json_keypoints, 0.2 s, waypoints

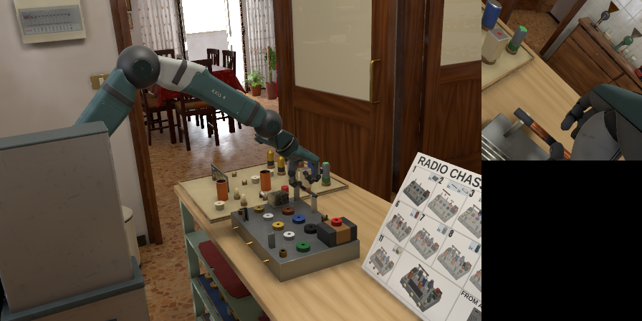R 56 -645 932, -1 0 -100, -2 -100 0, 11, tips 17 28 106, 17 66 108, 6 43 74. Base. Camera -977 -51 1422, 88 -34 -32, -39 -92 -8
{"arm": {"points": [56.9, -645.5, 1051.5, 56.1, -629.4, 931.6, 55.5, -660.6, 931.5], "thumb": [17.2, 28.4, 106.3], "index": [17.3, 65.7, 108.0], "middle": [6.4, 43.5, 74.0]}, "base": [0.0, 0.0, 0.000]}

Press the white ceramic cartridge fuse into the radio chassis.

{"arm": {"points": [55.9, -639.4, 1067.4, 56.2, -623.1, 947.5, 55.4, -655.0, 947.4], "thumb": [17.1, 27.6, 106.3], "index": [17.1, 66.5, 107.7], "middle": [6.4, 43.6, 74.2]}}
